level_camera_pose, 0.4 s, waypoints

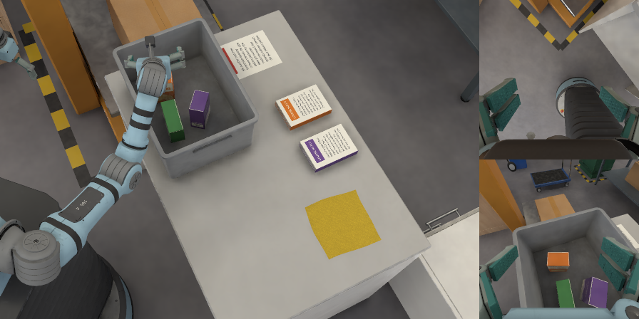R -202 1270 895, -9 64 76, 99 0 11, 120. L -634 1393 922, 0 100 0, 95 0 -32, 120. Camera 2281, 2 91 42, 100 -2 0
R450818474491564576599500511120 L342848481500600500595500468120

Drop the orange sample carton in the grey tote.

R450816473491564576599500512120
